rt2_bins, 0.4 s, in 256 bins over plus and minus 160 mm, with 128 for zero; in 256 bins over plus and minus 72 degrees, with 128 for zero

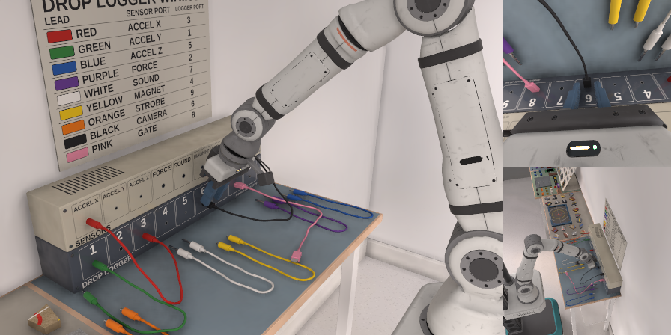R 600 43 878, 49 0 -87, 0 100 0, 27. Camera -14 752 1340, 54 -75 -39, -81 -58 0

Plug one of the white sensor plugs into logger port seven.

0 102 132 204 128 128 128 198
